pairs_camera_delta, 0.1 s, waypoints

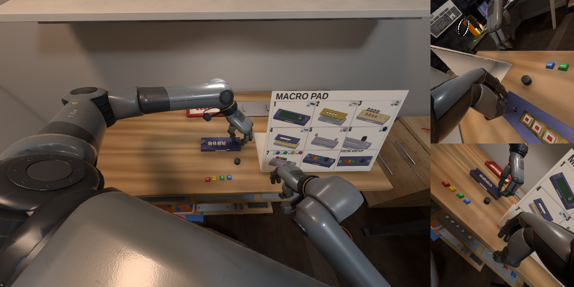R 213 147 554, 1 60 80, -16 -79 60, 31, tips 17 23 123, 26 71 125, 6 71 125, -13 40 67. L 93 -14 674, -1 56 83, -89 -38 25, 15, tips 17 -31 124, 25 -63 125, 6 -63 125, -13 -40 66. Head 22 56. Camera 595, 0 -56 -83

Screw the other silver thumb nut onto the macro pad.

R: position x=+0 y=+0 z=+0 rotation rx=+0.3 ry=+0.3 rz=+0.8 grip=-1 thumb thumb_x=+0 thumb_y=+1 thumb_z=+0 index index_x=+0 index_y=+0 index_z=+0 middle middle_x=+0 middle_y=+0 middle_z=+0 ring ring_x=+0 ring_y=+0 ring_z=+0 | L: position x=+1 y=+0 z=+0 rotation rx=+0.2 ry=-21.4 rz=-31.8 grip=+1 thumb thumb_x=+0 thumb_y=+0 thumb_z=+0 index index_x=+0 index_y=+0 index_z=+0 middle middle_x=+0 middle_y=+0 middle_z=+0 ring ring_x=+0 ring_y=+0 ring_z=+0 | head pan=-0.4 tilt=+0.0
